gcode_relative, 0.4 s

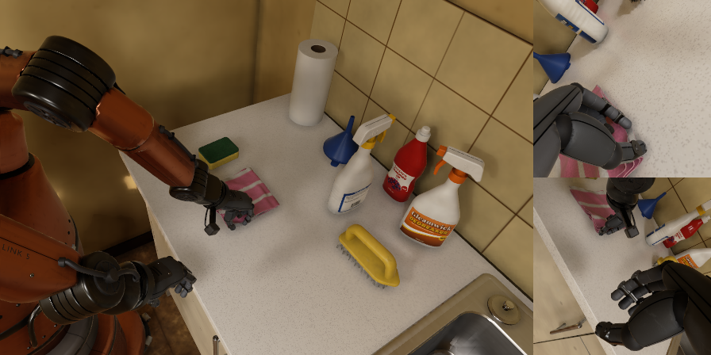R 449 -30 142, 0 0 -100, 47 88 0, 27, tips 13 19 105, 18 59 105, 3 59 105, -11 59 102. L 509 232 12, 0 0 -100, -76 -65 0, 9, tips 13 -24 105, 13 -55 105, 5 -37 62, -8 -34 56. Camera 631 -305 768, -9 68 -73, 97 22 8

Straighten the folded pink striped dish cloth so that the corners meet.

T1 G91 G1 X0.0 Y0.0 Z0.0 A0.0 B0.0 C0.0 S27.2
T2 G91 G1 X0.5 Y-0.4 Z-0.5 A0.9 B-0.9 C0.0 S10.4
T2 M100 (index) 0.2 1.9 0.3
